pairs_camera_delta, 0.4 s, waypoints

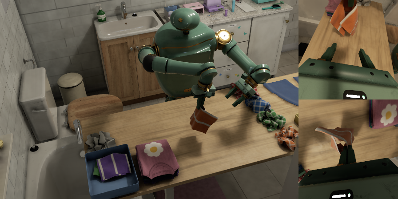R 256 36 1570, -9 81 58, -95 10 -29, 2. L 433 4 1629, -70 68 24, -25 -54 80, 70. Base. Camera 1243, -7 -78 -62

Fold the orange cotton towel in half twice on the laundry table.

R: position x=-1 y=+0 z=-1 rotation rx=+0.1 ry=+0.4 rz=+0.3 grip=+2 | base forward=+0 left=+0 turn_left=+0.0
